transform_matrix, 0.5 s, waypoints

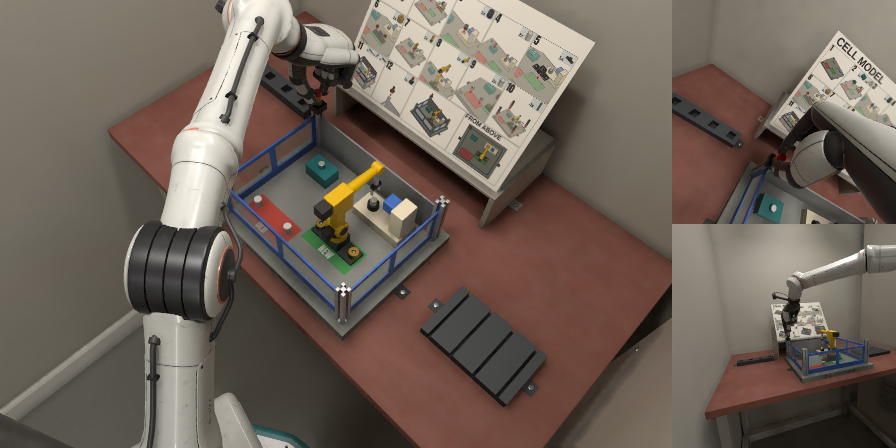R 587 552 180, 0 2 -100, 98 21 1, 4, tips 21 48 177, 22 83 179, 9 64 89, -14 61 80, -31 59 72. Base. Camera 200 -142 956, 28 45 -85, 85 -52 0
matrix: -0.213 0.977 0.003 0.587 0.977 0.213 0.015 0.552 0.015 0.006 -1.000 0.180; gripper: 0.004; thumb: 0.021 0.048 0.177; index: 0.022 0.083 0.179; middle: 0.009 0.064 0.089; ring: -0.014 0.061 0.080; little: -0.031 0.059 0.072
base: 0.000 0.000 0.000

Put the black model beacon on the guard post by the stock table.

matrix: -0.213 0.977 0.002 0.588 0.977 0.213 0.015 0.553 0.014 0.005 -1.000 0.196; gripper: 0.027; thumb: 0.021 0.030 0.177; index: 0.021 0.102 0.178; middle: 0.009 0.062 0.100; ring: -0.014 0.057 0.089; little: -0.030 0.056 0.081
